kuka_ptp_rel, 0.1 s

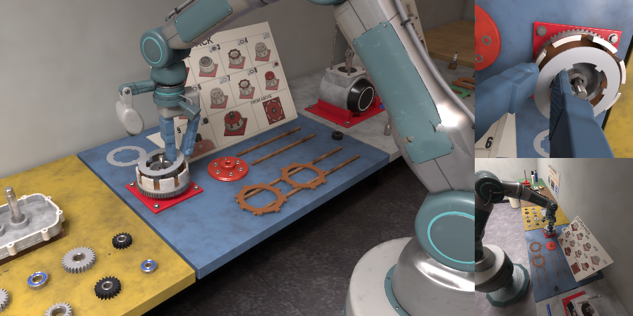R joints -9 32 92 0 56 25, 609 90 86, 0 0 -100, 28 96 0, 18. Torso joints 45. Base. Camera -58 589 584, 59 -62 -52, -72 -69 1

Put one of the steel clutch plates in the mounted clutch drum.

PTP_REL {A1 0.15, A2 -0.11, A3 0.29, A4 0.56, A5 -0.25, A6 -0.96}
GRIP(10.6)
